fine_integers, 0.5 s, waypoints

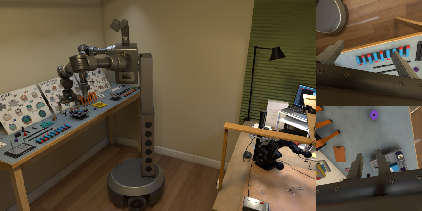R 432 -120 136, 1 1 -100, -71 70 0, 30. L 450 370 203, 0 0 -100, 85 53 0, 110. Base. Camera -3 2101 900, -9 -93 -36, -100 10 0
43199,-12039,13597,-12059,28843,93,2977,45013,37012,20300,-15255,-27439,21,11000,0,0,0

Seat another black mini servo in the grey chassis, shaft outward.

43802,-30451,13406,-4425,30727,111,2977,44993,37043,20286,-15253,-27446,16,11000,1,-3,3
